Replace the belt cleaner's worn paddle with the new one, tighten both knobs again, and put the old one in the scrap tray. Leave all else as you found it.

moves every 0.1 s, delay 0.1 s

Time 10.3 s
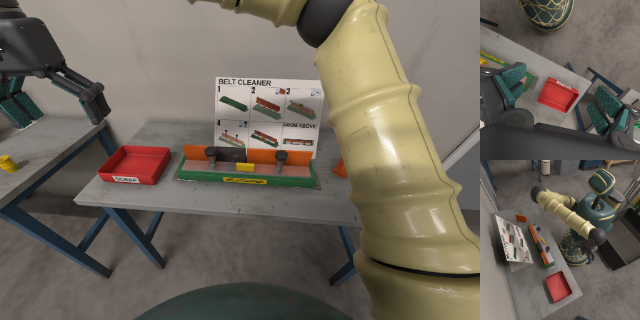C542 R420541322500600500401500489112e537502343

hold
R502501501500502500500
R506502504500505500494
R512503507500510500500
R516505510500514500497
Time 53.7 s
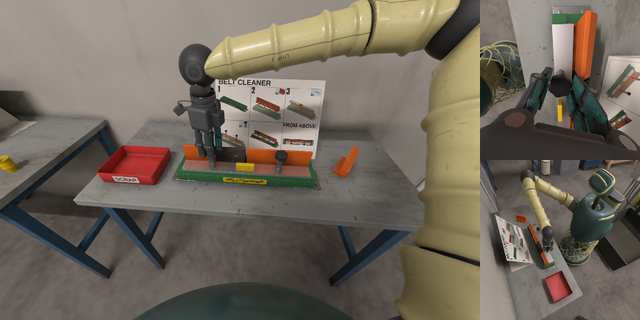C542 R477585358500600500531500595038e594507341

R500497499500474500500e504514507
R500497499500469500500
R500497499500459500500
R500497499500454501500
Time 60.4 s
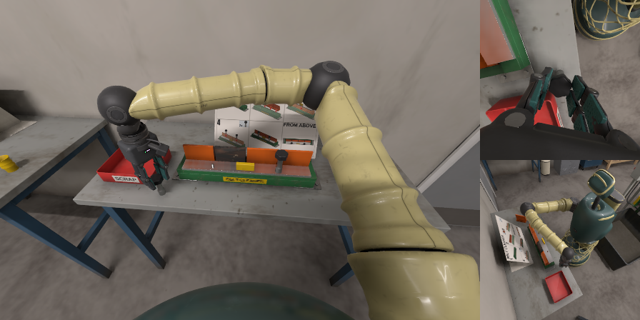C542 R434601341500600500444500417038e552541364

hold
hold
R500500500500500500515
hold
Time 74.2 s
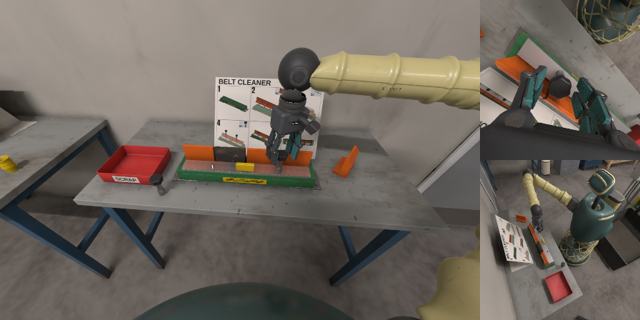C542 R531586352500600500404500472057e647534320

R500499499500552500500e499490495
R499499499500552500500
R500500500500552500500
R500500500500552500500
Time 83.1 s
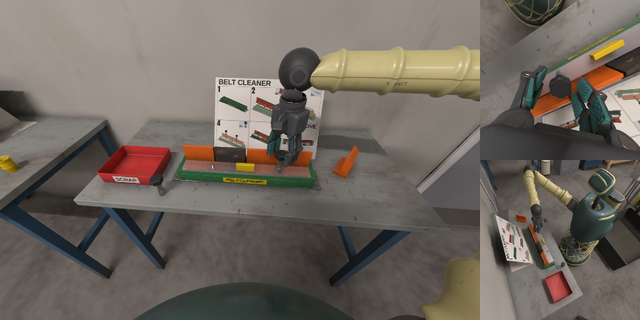C542 R531586353500600500445500583057e646525316

R499499500500553500500e497487494
R500500499500553500500
R500500499500552500500
R499499500500552500500
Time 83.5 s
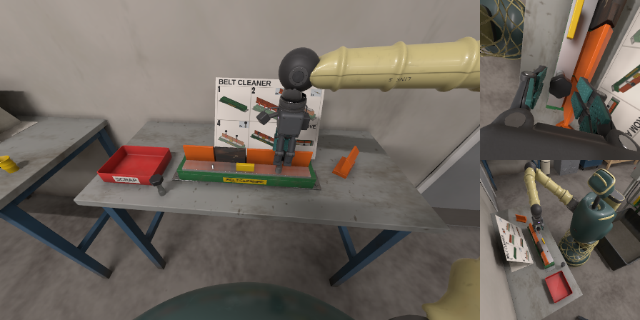C542 R531586353500600499521501598057e645519313

R499500500500552500500e495486493
R500500500500552500500
R500500500500552500500
R500499500500552500500
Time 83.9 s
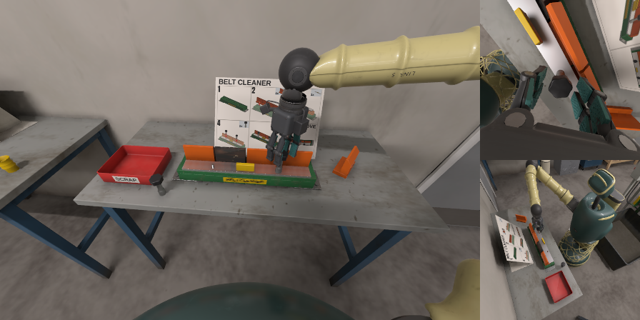C542 R532586353499600500584501554057e643512309

R500499500500553499500e493482491
R500500500500552500500
R500500500500552500500
R499499499500552500500
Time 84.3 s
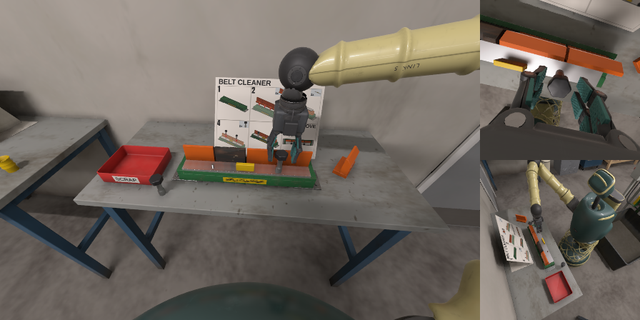C542 R532586353499600500598500479057e640504305

R499499499500552499500
R499500500500553499500e486477488
R499500500500552500500
R500499500500552500500
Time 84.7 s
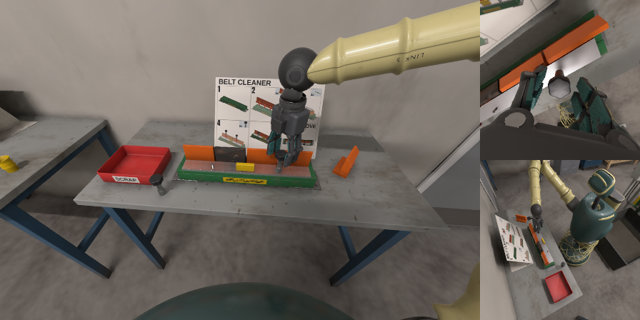C542 R532586353500600500554500416057e634494300

R500499500500540500500
R499499500500520500500
hold
hold
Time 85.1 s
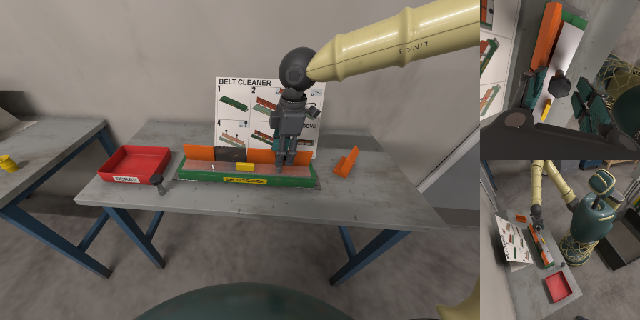C542 R532585352500600500500500400057e629486295

R499500499501499500460
R499500499501500500460
R500500500500500500460
R500500499499500499490
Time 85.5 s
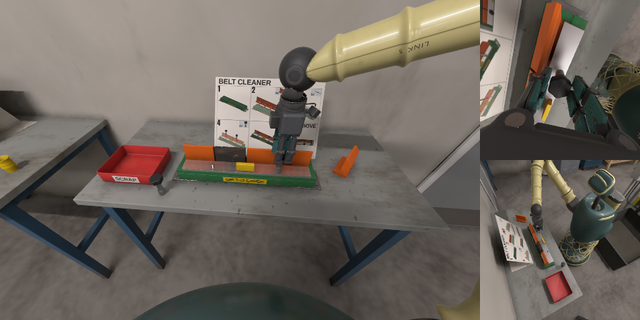C542 R532585352499600501499501400038e629486295

R500500499499500499490
R500500499499500500490
hold
hold
hold
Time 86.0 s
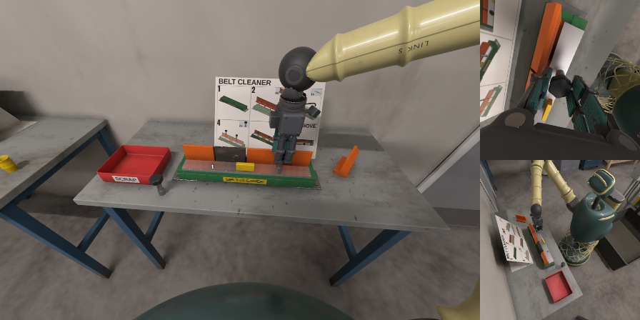C542 R532585352500600501499501400038e628486295

hold
R500499499500492500500
R500498499500482500500
R500498499500469500500e513517511
R500498499500459500500
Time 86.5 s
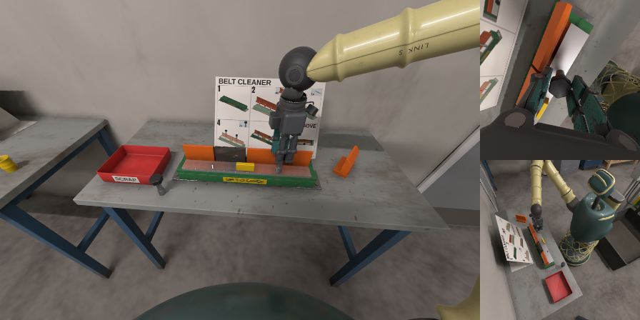C542 R532585352500600501525501403038e631490297

R500499499500453500500
R500499499500452500500
R500499499500453500500e513524513
R500499499500453500500
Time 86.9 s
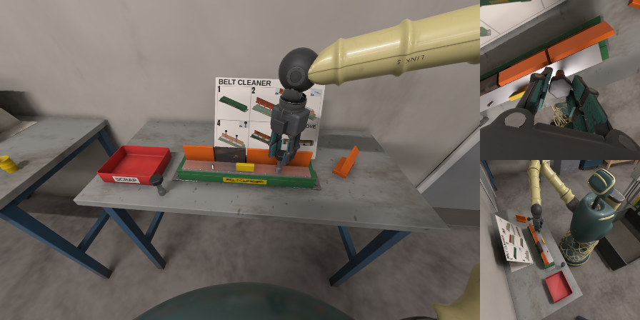C542 R532586353499600501576501435038e636497301

R500498499499453500500
R500498499500452499500
R500498499500453499500
R501498499500453499500e507519509
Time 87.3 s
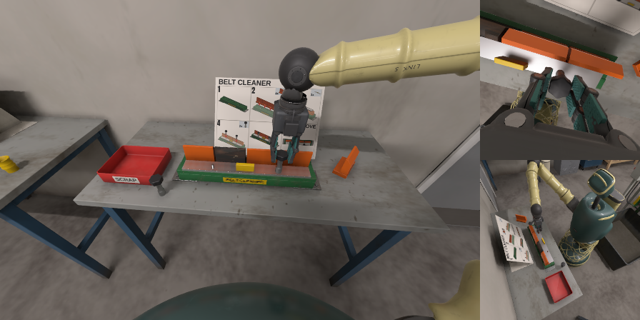C542 R532586353499600500600501501038e640506306

R501498499500453499500
R501498499500453499500
R500498499500453499500
R500498499500455499500
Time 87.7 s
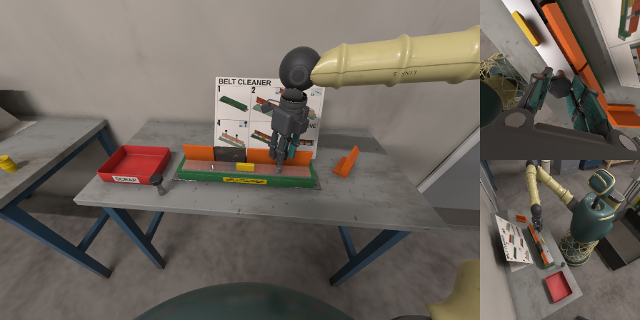C542 R532585353499600500570501572037e644514310

R500498499500465499500
R500497499500474500500
R500497499500469500500e503511505
R499497499500459500500
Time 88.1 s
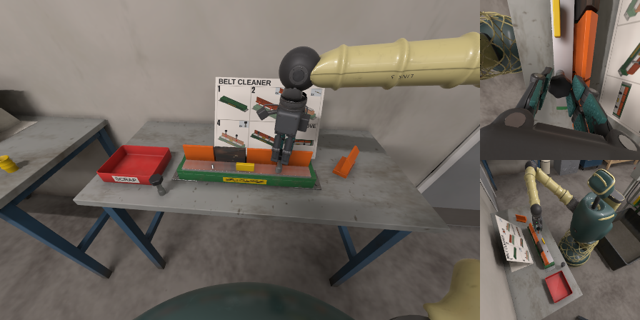C542 R532585353500600500527500596037e645519313

R499497499500454500500
R500497499500453500500
R500498499500452500500
R500498498500453500500
